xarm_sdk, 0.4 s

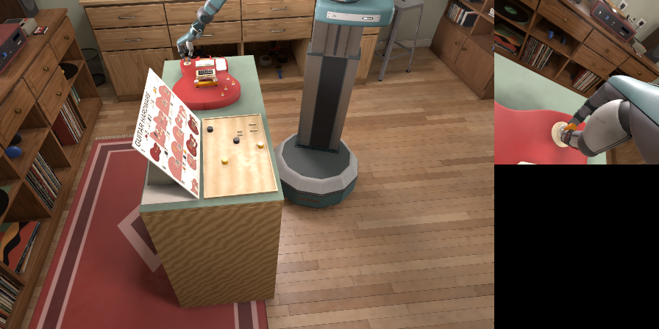R 177 -705 930, 8 1 -100, 3 -100 -1, 0, tips 16 37 124, 16 57 125, 7 45 62. Base. Camera 1562 -25 1728, -67 -19 -72, -25 97 -2
arm.set_servo_cartesian([176.7, -705.4, 930.5, -179.6, -4.6, 1.7])
arm.set_gripper_position(0)
arm.move_thumb(16.0, 36.9, 123.5)
arm.move_index(16.0, 57.1, 124.8)
arm.move_middle(6.6, 45.1, 62.1)
base.move(0.0, 0.0, 0.0)

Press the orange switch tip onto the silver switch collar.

arm.set_servo_cartesian([176.6, -705.5, 930.8, -179.7, -4.6, 1.7])
arm.set_gripper_position(40)
arm.move_thumb(15.6, 32.9, 124.0)
arm.move_index(14.9, 61.2, 125.1)
arm.move_middle(6.5, 44.6, 62.9)
